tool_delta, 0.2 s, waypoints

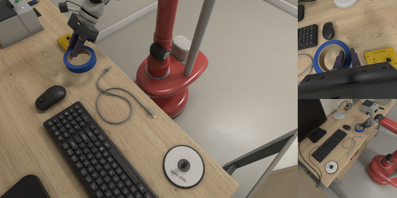R -272 522 496, -52 71 -47, -67 0 74, 21. Camera 1455, 2 87 49, 100 -2 0

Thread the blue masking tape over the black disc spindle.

R500491500501500499496
